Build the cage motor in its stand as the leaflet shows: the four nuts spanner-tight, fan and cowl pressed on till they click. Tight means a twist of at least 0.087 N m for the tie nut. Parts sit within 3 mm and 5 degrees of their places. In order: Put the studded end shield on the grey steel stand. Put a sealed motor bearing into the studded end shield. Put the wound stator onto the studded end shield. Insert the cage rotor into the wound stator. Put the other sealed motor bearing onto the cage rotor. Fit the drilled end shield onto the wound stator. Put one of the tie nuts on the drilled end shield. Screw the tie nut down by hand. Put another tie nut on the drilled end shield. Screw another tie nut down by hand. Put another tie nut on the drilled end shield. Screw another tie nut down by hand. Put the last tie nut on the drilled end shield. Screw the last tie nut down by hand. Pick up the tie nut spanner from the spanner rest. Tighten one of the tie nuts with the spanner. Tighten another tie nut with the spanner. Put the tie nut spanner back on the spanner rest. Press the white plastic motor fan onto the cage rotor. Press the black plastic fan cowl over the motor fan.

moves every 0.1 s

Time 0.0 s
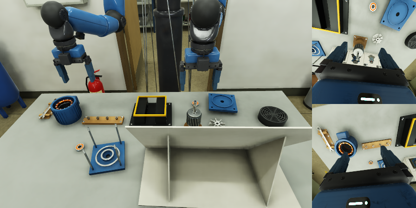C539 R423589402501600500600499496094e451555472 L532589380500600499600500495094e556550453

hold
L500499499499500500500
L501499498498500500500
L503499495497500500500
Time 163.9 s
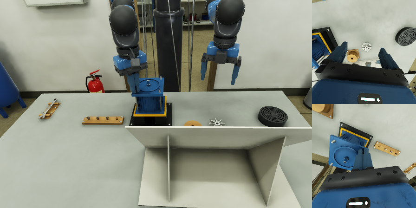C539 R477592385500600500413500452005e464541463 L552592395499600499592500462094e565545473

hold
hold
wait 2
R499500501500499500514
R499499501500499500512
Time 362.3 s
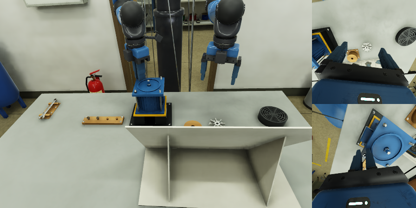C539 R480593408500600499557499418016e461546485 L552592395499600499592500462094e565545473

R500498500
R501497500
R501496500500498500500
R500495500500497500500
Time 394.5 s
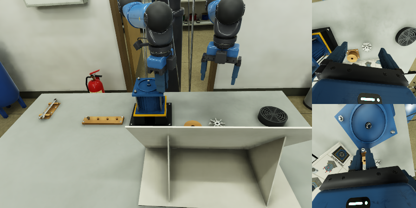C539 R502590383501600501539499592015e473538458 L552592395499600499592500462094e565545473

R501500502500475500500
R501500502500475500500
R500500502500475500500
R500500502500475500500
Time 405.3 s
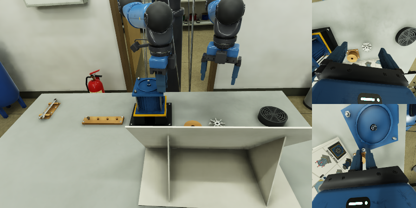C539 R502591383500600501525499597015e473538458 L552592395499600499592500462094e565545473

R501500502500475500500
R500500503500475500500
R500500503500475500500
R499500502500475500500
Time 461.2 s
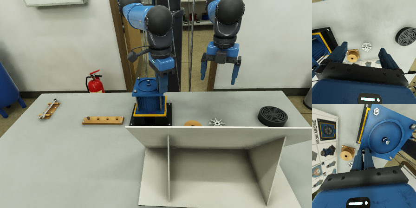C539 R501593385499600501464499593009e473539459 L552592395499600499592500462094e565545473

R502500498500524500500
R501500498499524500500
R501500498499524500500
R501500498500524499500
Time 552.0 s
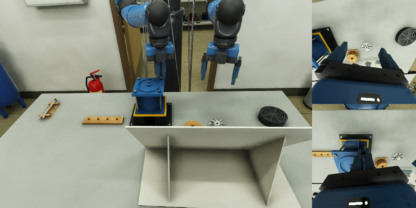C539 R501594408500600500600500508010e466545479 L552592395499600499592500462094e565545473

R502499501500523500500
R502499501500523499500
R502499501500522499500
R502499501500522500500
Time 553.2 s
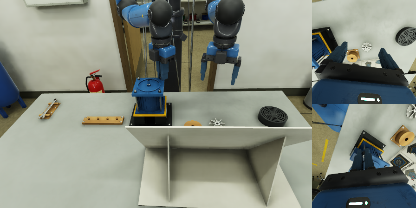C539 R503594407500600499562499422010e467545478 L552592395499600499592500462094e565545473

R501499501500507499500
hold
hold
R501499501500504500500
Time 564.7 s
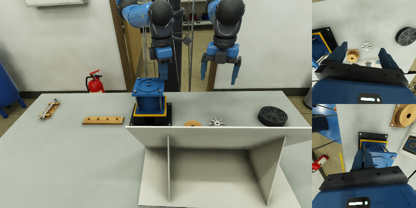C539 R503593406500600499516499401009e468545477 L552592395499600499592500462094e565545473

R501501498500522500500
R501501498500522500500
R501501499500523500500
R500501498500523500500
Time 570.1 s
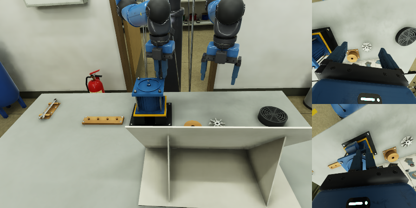C539 R501591407501600500597499475015e467545478 L552592395499600499592500462094e565545473

R499499501500475500500
R499499501500475500500
R498500501500475500500
R497500500500475500500
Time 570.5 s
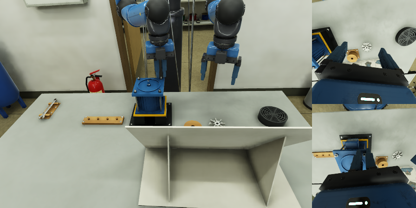C539 R501591408501600500599499513015e466545479 L552592395499600499592500462094e565545473

R497499499500475500500
R498499499500476500500
R499499499500476500500
R499500500500480500500
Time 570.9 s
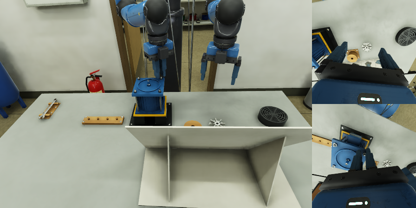C539 R500591407501600501587499548015e466545479 L552592395499600499592500462094e565545473

R499501500500486500500
R500502500500492500500
R500503500500496500500
R500504500
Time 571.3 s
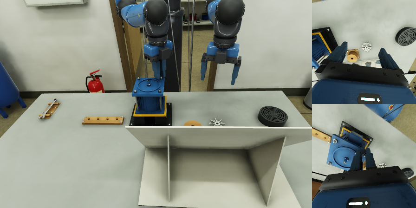C539 R500592407501600501581499558015e466545479 L552592395499600499592500462094e565545473

R500504500
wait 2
R500502500
hold
R500502500500500500497
hold
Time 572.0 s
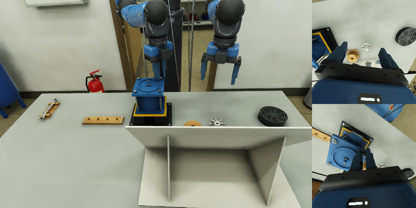C539 R500593407500600500581500558015e466545479 L552592395499600499592500462094e565545473

hold
hold
R500501500500501500497
hold
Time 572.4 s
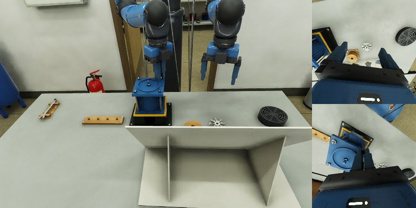C539 R500593407501600500582499558010e466545479 L552592395499600499592500462094e565545473

R500500500500500500500
hold
hold
R500500500500505500496
R501500501500511500500
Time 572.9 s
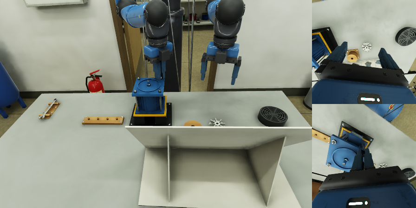C539 R500593407501600500582499557009e466545479 L552592395499600499592500462094e565545473

R501500501500516500500
R501499501500521500509
R502500501500523500500
R502500501500523500500
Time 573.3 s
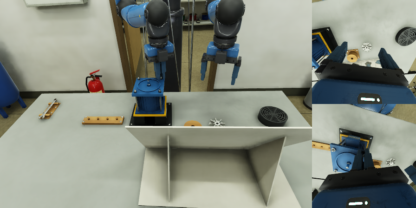C539 R500593408501600500596499529009e466545479 L552592395499600499592500462094e565545473

R502500501500523500500
R502499501500523500509
R502499500500523500509
R502499500500523500509
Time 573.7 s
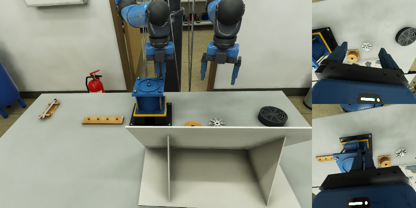C539 R501593408500600500600500494011e467545479 L552592395499600499592500462094e565545473

R502500500500523500500
R502500500500522500509
R502500500500522499500
R502500499500522499500
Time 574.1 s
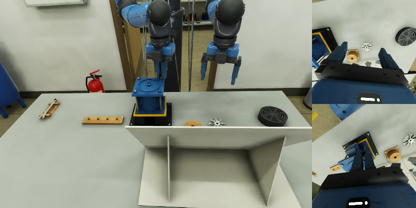C539 R502593408500600500594500465011e467545479 L552592395499600499592500462094e565545473

R501500499500523500500
R501500499500523500500
R501499499500522500500
R501499499500521500500
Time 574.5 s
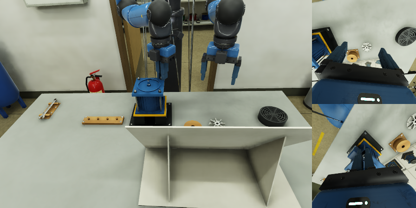C539 R502593407501600500573499431010e467545478 L552592395499600499592500462094e565545473

R501499499500517500497
R501500500500513500509
R501500500500507500500
hold
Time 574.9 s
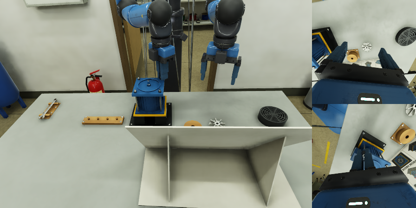C539 R503593407501600500558500419010e467545478 L552592395499600499592500462094e565545473

hold
hold
hold
R500500501500500500516
hold
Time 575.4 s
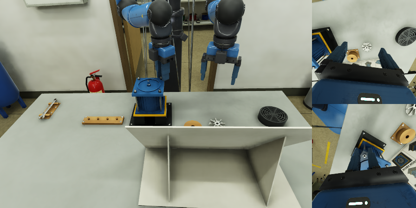C539 R503593407500600500558500418027e467545478 L552592395499600499592500462094e565545473

hold
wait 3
R500497500
R500494500
R499488499
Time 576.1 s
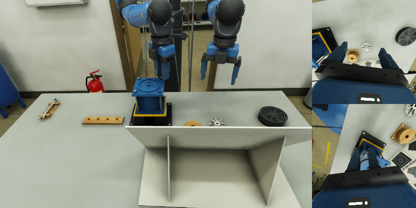C539 R503592407500600500558500418027e467545478 L552592395499600499592500462094e565545473

R497484499499499500500
R488486500500496500500
R478490501500494500500
R470495501500492500500
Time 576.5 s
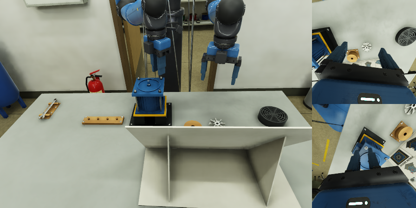C539 R499587407501600499561499421027e466545479 L552592395499600499592500462094e565545473

R466499501500490500500
R465499500500489500500
R465499499500489501500
R466499500500490501500
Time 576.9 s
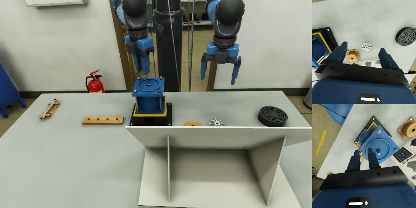C539 R482586407501600499574499433027e462546482 L552592395499600499592500462094e565545473

R466500501500490501500
R467500499500489501500
R467500498500489500500
R464500498500490500500
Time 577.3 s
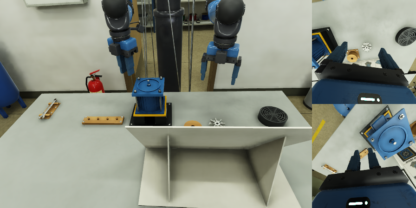C539 R467586406501600500584499446027e460546484 L552592395499600499592500462094e565545473

R462500499500490501500
R463502501500490501500
R465504502500491501500
R467506502500493501500
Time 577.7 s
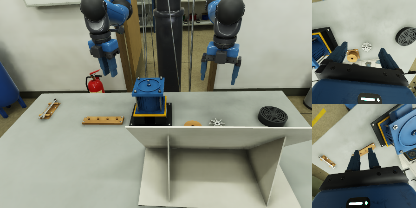C539 R451587406501600500591499459027e458546484 L552592395499600499592500462094e565545473

R469508502500495500500
R468510502500496500500
R466511502500496501500
R466511502500496501500
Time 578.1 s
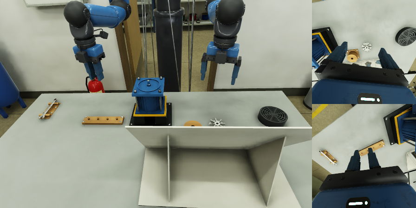C539 R438590407501600500594499465027e457546483 L552592395499600499592500462094e565545473

R468511502500496501500
R467510502500496501500
R465510503500496500500
R466510504500496500500
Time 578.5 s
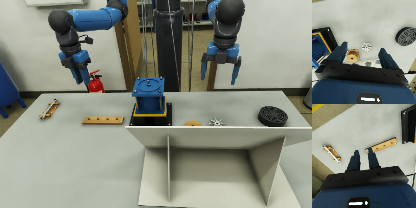C539 R421596408501600500596499472027e453546480 L552592395499600499592500462094e565545473

R468510504500496501500
R468510503500495501500
R467509502499495500500
R468510503500496500500
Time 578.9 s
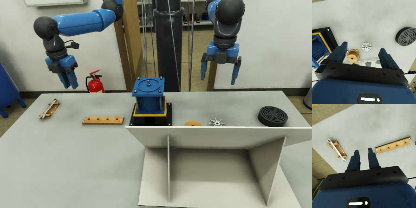C539 R407601409501600500598499479027e449545477 L552592395499600499592500462094e565545473

R468512504500496501500
R467514504500496501500
R466514504500496501500
R467512503500496501500
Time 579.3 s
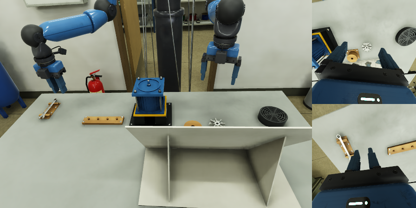C539 R392607411501600500599499485027e442542472 L552592395499600499592500462094e565545473

R468511503500496500500
R468511504500495500500
R469511504500495501500
R475514502500497501500
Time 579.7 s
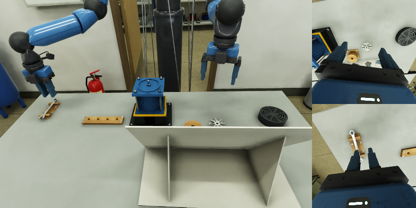C539 R379611412501600500600499491027e433539467 L552592395499600499592500462094e565545473

R482518501500498500500
R490520501
R496519501
R499514501
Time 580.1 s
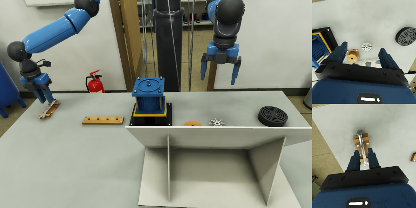C539 R372621413501600501600499494027e427535464 L552592395499600499592500462094e565545473

R500507500
R500503500
hold
hold
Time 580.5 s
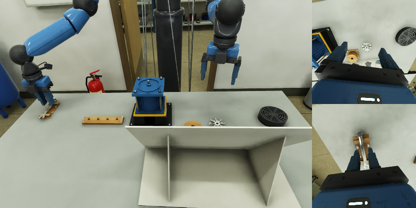C539 R372623413501600500600499494027e426535463 L552592395499600499592500462094e565545473

hold
R501500500
R501501500500500500497
R500503500
R499505500
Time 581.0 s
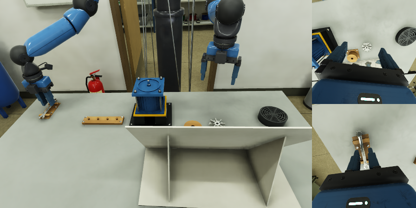C539 R372624413501600500600499494027e426534463 L552592395499600499592500462094e565545473

R499507500499501500500
R499508499
R500508499500501500497
R500507500
